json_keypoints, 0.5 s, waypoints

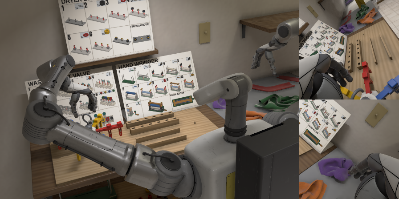R 460 -513 250, 0 0 -100, 100 0 0, 104, tips 9 -10 133, 25 112 135, 7 113 135, -11 113 131. L 631 303 207, 0 0 -100, -25 97 0, 61, tips 12 -12 134, 25 -90 136, 6 -89 135, -11 -89 131. Base. Camera -627 596 826, 82 -39 -42, -46 -89 -8
{"right": {"points": [460.4, -512.8, 370.2, 398.2, -512.8, 250.4, 521.9, -512.7, 250.1], "thumb": [8.8, -9.9, 133.1], "index": [24.9, 112.3, 134.9], "middle": [6.5, 112.7, 135.3], "ring": [-11.4, 113.1, 131.3]}, "left": {"points": [630.9, 302.9, 327.0, 621.2, 342.4, 207.1, 641.5, 264.1, 207.0], "thumb": [12.4, -12.5, 133.6], "index": [25.2, -89.9, 135.5], "middle": [6.0, -89.1, 135.1], "ring": [-10.9, -89.1, 131.0]}, "base": [0.0, 0.0, 0.000]}

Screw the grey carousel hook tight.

{"right": {"points": [459.9, -512.5, 370.4, 398.0, -512.7, 250.4, 521.7, -512.6, 250.4]}, "left": {"points": [587.4, 316.3, 395.2, 563.2, 349.1, 275.1, 611.9, 283.3, 275.2], "thumb": [12.0, -11.7, 133.6], "index": [25.2, -90.6, 135.5], "middle": [5.9, -89.7, 135.1], "ring": [-10.9, -89.8, 131.0]}, "base": [-0.1, 0.0, 0.000]}
